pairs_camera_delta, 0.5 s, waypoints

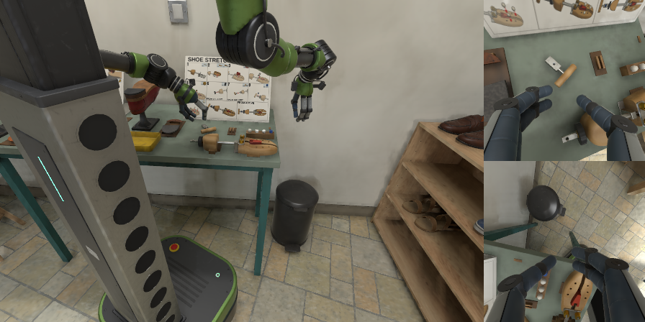R 222 -177 894, -1 83 55, 28 54 -80, 23, tips 0 -21 146, 12 19 146, -12 19 146. L -179 -180 932, 25 56 79, 92 12 -38, 36, tips 0 27 145, 12 -26 146, -12 -26 146. Base. Camera 1265, 2 -83 -56

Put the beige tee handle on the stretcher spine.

R: position x=+0 y=+0 z=+0 grip=-1 thumb thumb_x=+0 thumb_y=+0 thumb_z=+0 index index_x=+0 index_y=+0 index_z=+0 middle middle_x=+0 middle_y=+0 middle_z=+0 | L: position x=+8 y=-12 z=+61 rotation rx=-16.0 ry=-30.1 rz=-15.0 grip=+1 thumb thumb_x=+0 thumb_y=+0 thumb_z=+0 index index_x=+0 index_y=+0 index_z=+0 middle middle_x=+0 middle_y=+0 middle_z=+0 | base forward=+0 left=+0 turn_left=+0.0
